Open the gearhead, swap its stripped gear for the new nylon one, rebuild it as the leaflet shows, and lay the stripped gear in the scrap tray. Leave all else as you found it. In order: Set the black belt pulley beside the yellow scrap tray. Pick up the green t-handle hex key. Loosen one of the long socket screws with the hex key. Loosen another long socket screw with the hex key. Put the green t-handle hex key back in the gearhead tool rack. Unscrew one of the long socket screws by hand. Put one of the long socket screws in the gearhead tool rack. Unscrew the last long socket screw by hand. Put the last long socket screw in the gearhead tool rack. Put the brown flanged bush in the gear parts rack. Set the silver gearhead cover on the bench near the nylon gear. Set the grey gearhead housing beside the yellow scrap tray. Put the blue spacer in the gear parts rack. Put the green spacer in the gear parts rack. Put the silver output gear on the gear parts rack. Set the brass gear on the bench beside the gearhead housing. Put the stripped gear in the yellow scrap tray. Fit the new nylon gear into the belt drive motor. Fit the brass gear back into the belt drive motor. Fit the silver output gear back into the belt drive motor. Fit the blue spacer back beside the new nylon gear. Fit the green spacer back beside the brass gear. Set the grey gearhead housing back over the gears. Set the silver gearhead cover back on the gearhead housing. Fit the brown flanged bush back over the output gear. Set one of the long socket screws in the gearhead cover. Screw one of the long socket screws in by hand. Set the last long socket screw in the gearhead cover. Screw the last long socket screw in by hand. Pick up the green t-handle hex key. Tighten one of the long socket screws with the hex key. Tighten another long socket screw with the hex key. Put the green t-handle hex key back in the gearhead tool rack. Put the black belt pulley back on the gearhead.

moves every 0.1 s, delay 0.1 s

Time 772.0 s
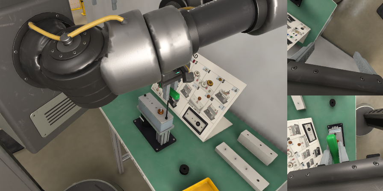C543 R523617370500600500416500445017e568524337 L458579481500600500417500556110e399505466

R501504499500520501500
R501503499500520501500
R500501499500515500500
R500499500499507500500
R500498500499499500500
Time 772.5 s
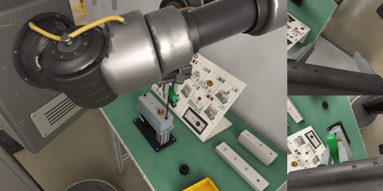C543 R523617370500600500404500471017e568524337 L458579481500600500417500556110e399505466

R500498499500496500500
R500498499500496500500
hold
R500498500
R500498500
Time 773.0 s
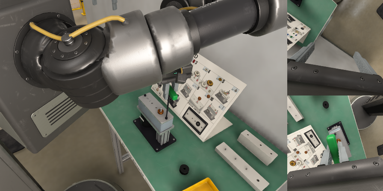C543 R523616370499600500406499467017e568524337 L458579481500600500417500556110e399505466

R500498500
hold
R500498500
hold
R499498500
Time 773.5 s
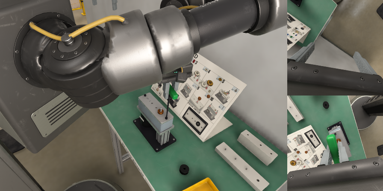C543 R523616370500600499406499467017e568523337 L458579481500600500417500556110e399505466

hold
hold
R500499499
hold
hold
hold
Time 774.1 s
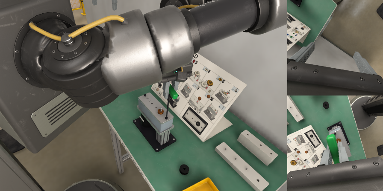C543 R523615370500600499406499467017e568523336 L458579481500600500417500556110e399505466

hold
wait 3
R500500500500497500500
R500500500500482500500e497490503
R500500500500466500500e496490503
R499499500500457499500e498495502
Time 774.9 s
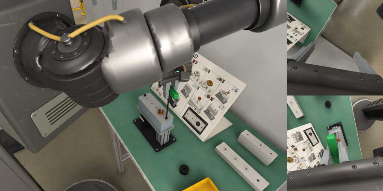C543 R523615370500600499412499453017e567522337 L458579481500600500417500556110e399505466

R500500500500454500500e500502500
R501499500500454500500e501501499
R500500500500454500500e501502500
R500500499501454500500e501503499
R500500499501453500500e501502499
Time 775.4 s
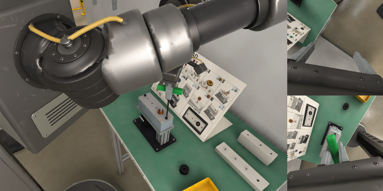C543 R523615370500600499471499404017e567521337 L458579481500600500417500556110e399505466

R500499500500453500500
R500500500500454500500
R500499501500454500500
R500500501500454500500e500500499
R499500500500453500500e497491501
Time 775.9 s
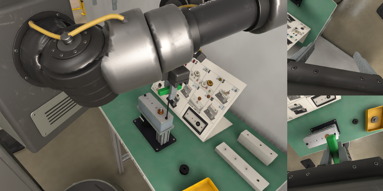C543 R523615370500600500549500413017e568523337 L458579481500600500417500556110e399505466

R499500499501454500500e497491500
R499499499501454500500
R499499500500454500500
R500500500500454500500
R500500500500454500500
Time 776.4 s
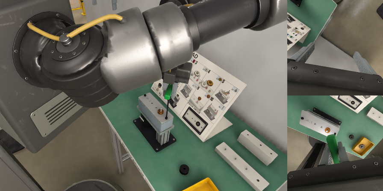C543 R523615370500600501597500475017e567521337 L458579481500600500417500556110e399505466

R500500500500453500500e500501499
R500500500500457500500e500499499
R499500500500471500500
hold
hold
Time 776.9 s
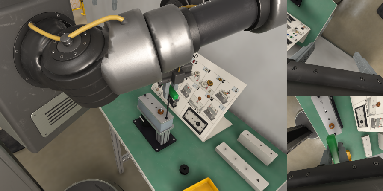C543 R523615370500600501592500539017e567522336 L458579481500600500417500556110e399505466

hold
R500499500500500500500
R500499500
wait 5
R500500501
hold
hold
hold
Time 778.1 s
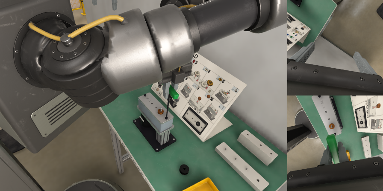C543 R523615370500600501592500539017e567522336 L458579481500600500417500556110e399505466

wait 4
R500501500
hold
R500502499
R500502499
R499502499
R499502500
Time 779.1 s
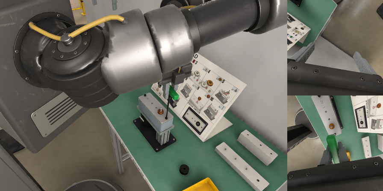C543 R523616370500600501592500539017e568523336 L458579481500600500417500556110e399505466

hold
R500501500
R500501500
R500502500
hold
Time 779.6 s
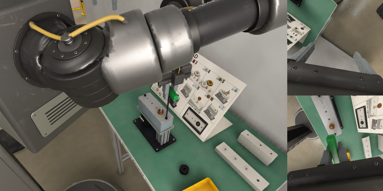C543 R523617370500600501592500539017e568523337 L458579481500600500417500556110e399505466

hold
R501503500
hold
hold
R500503500500506500500
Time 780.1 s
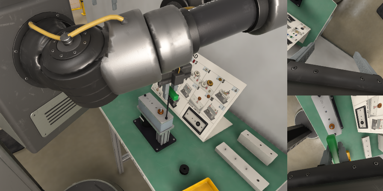C543 R523617370500600501592500539017e568523337 L458579481500600500417500556110e399505466

R500503500500516500500
R500503499500525500500
R500504500500529500500
R500504500500530500500
R500503500500531500500
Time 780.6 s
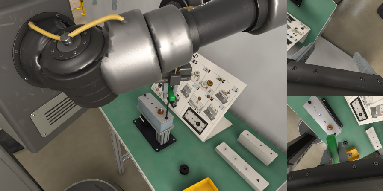C543 R523617370500600501600500507017e568523337 L458579481500600500417500556110e399505466

R501503500500530500500
R500500500500490500500
hold
hold
hold
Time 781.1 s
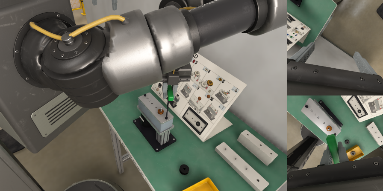C543 R523617370500600501600500501017e568524338 L458579481500600500417500556110e399505466

hold
R501500500500501500500
R501500500500502500500
R501500500500503500500
R501500500500503500500
R500500500500503499500
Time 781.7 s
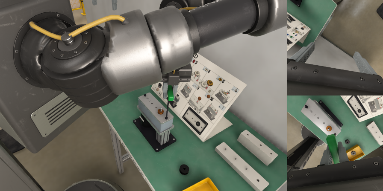C543 R523617370500600501600500499017e568524337 L458579481500600500417500556110e399505466

R500500500500503499500
R500500500500503499500e498496503
R501500500500503500500
R501500500500503500500
R500500500500503500500
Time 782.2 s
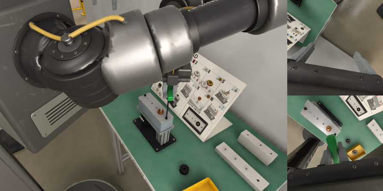C543 R523617370500600500600500494017e567523337 L458579481500600500417500556110e399505466

R499500500500503499500
R499500500500503499500
R500500500500503500500
R500500500500503500500
R500500500500503500500
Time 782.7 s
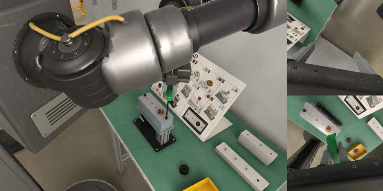C543 R523617370500600500599500488017e567523338 L458579481500600500417500556110e399505466

R500500500500503500500
R500500500500503500500
R500500500500503500500
R500500500500503500500
R500500500500503500500
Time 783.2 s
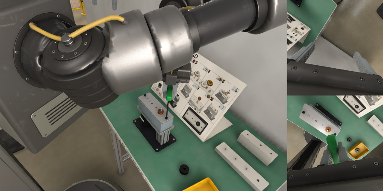C543 R523617370500600500599500484017e567523338 L458579481500600500417500556110e399505466

R500500499501504500500
R500500499501504500500
R500500500500505500500
R500500500500505500500
R500500500500504500500
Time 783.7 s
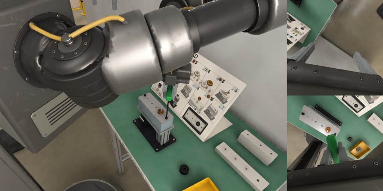C543 R523617370500600501598500479017e567523337 L458579481500600500417500556110e399505466

R500500501500503500500
R500500500500503500500
R500500500
R500500501500503500500
hold
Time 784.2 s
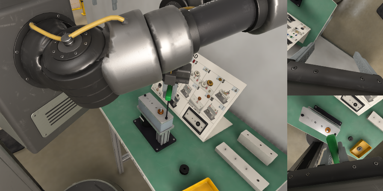C543 R523617370500600500597500476017e567523337 L458579481500600500417500556110e399505466

hold
R500500500501503500500
hold
hold
R501500501500503500500
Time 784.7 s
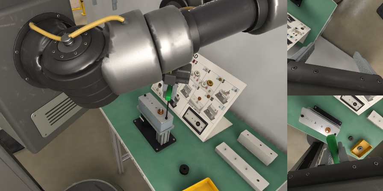C543 R523617370500600500597500474017e567523337 L458579481500600500417500556110e399505466

hold
R500500500501504500500
R499500500501504499500
R499500500501504499500
R500500501500504500500
